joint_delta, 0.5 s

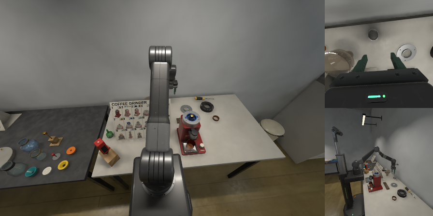R joints 7 63 55 0 60 -7, 711 -144 159, 3 0 -100, -1 -100 0, 69. Torso joints 535. Base. Camera -87 -7 817, 69 -6 -73, -8 -100 0

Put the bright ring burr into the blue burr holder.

R482616399500482517500 B500500500
